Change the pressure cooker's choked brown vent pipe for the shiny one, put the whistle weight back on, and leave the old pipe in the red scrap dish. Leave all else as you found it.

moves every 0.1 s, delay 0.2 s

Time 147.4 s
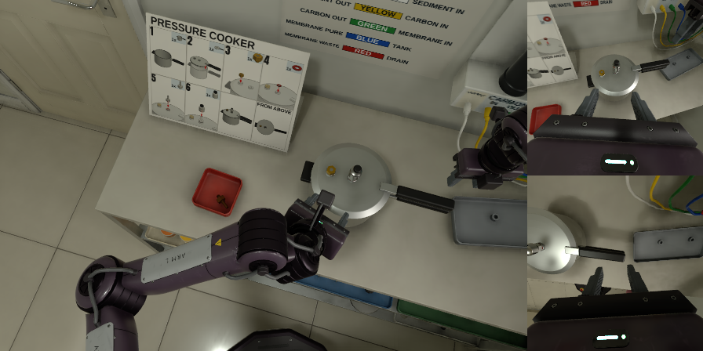C570 R605714325499600500600501497044e624632255 L531703306539571559584500445060e435680262

hold
hold
L499499499
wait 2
L500498498
hold
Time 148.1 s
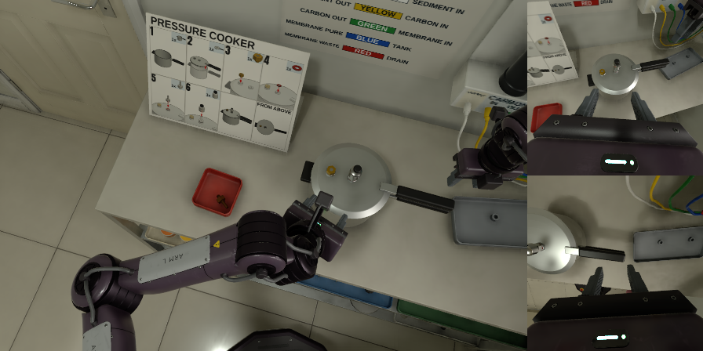C570 R605714325499600500600501497044e624631255 L530703306539571559583500445060e434679262

hold
hold
hold
hold
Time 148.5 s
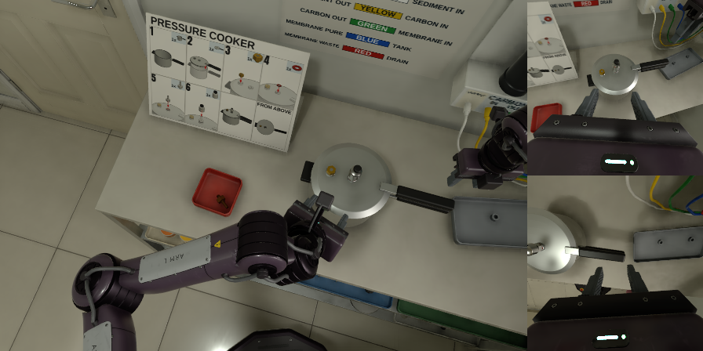C570 R605714325499600500600501497044e624631255 L531702306539571559583500445060e435679262

hold
hold
hold
hold
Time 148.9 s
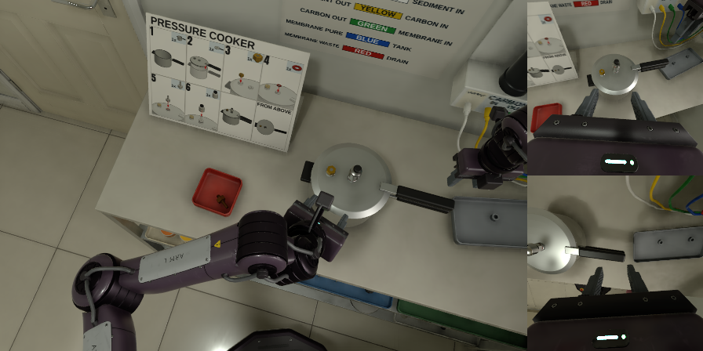C570 R605714325499600500600501497044e624631255 L531702306539571559583500445060e435679262

hold
hold
hold
hold
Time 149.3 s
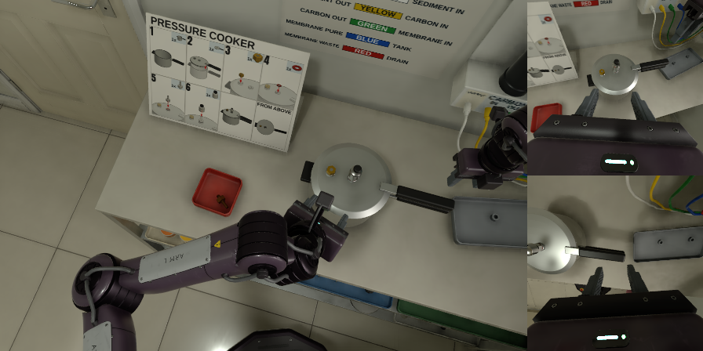C570 R605714325499600500600501497044e624631255 L531702306539571559583500445060e435679262

done
